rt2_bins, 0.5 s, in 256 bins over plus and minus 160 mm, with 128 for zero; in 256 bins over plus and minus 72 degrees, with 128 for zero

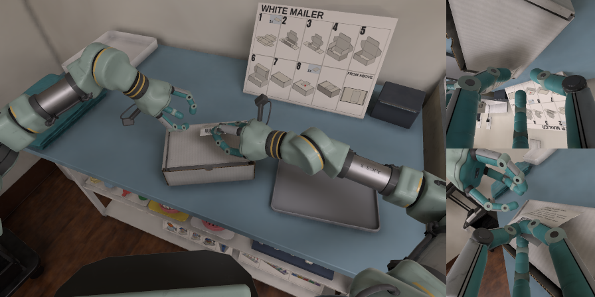R 518 -110 1021, 56 78 -27, 21 -45 -87, 0, tips 0 -6 145, 8 1 147, -4 6 146. L 589 -27 1019, 21 -53 -82, 66 70 -28, 31, tips 0 23 147, 21 -12 147, -20 -12 146. Base. Camera 41 -126 1511, 65 1 -76, -6 -100 -6

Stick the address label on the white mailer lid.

0 128 129 121 128 128 128 240 128 128 128 128 128 128 128 128 128 128 128 128 128 128 128 198 128 128 128 128 128 128 128 128 128 128 128 128
